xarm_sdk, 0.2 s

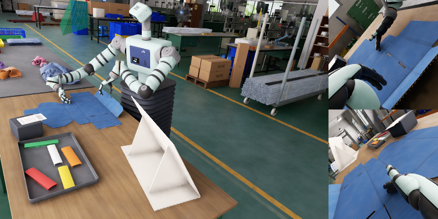R 503 -223 831, -58 78 -23, 81 51 -28, 0, tips 47 87 63, 18 89 104, 5 89 105. L 342 -76 868, -5 2 -100, -93 37 5, 51, tips 13 -7 104, 18 -71 105, 4 -71 105. Base. Camera 1376 1109 1462, -76 -51 -40, -59 80 10
right.set_servo_cartesian([503.0, -223.0, 830.9, -129.4, -68.6, 73.6])
right.set_gripper_position(0)
right.move_thumb(46.7, 87.2, 62.6)
right.move_index(17.8, 89.4, 104.1)
right.move_middle(4.6, 89.2, 105.1)
left.set_servo_cartesian([341.9, -75.6, 868.4, 177.0, 0.2, -111.9])
left.set_gripper_position(537)
left.move_thumb(13.1, -7.5, 104.4)
left.move_index(17.8, -70.9, 105.5)
left.move_middle(3.8, -71.1, 105.2)
base.move(0.0, 0.0, 0.0)

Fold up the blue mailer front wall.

right.set_servo_cartesian([502.9, -222.9, 828.3, -128.2, -68.0, 72.6])
right.move_thumb(46.7, 87.0, 62.4)
right.move_index(17.8, 89.6, 103.9)
right.move_middle(-0.4, 93.2, 105.1)
left.set_servo_cartesian([341.0, -76.7, 856.8, 177.4, 0.5, -109.9])
left.set_gripper_position(536)
left.move_thumb(13.0, -7.4, 104.4)
left.move_index(17.7, -71.1, 105.5)
left.move_middle(3.8, -70.6, 105.2)
base.move(0.1, -0.1, 0.0)
